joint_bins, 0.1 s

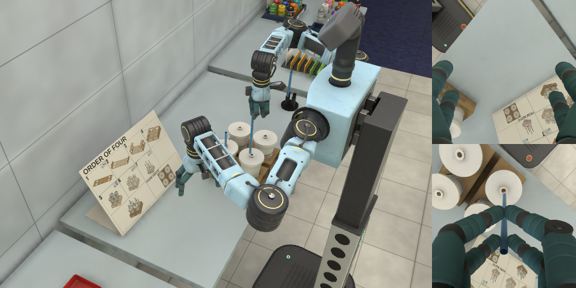R joints 96 18 -82 117 -81 96 147, 316 11 359, 0 0 -100, -68 74 0, 0, tips 18 -6 130, 19 7 130, -19 10 131, -19 -11 131. L joints 105 103 -95 129 -86 99 77, 320 402 334, 0 0 -100, 64 77 0, 105, tips 18 60 131, 19 -60 131, -19 -60 131, -19 61 131. Torso joints 847. Base. Camera -219 1170 1325, 39 -64 -66, -85 -53 0

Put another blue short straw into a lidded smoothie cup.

127 130 127 131 127 127 129 0 128 128 128 128 128 128 128 128 128 128 128 128 128 128 128 128 128 128 128 238 128 128 128 128 128 128 128 128 128 128 128 128 128 128 128 128
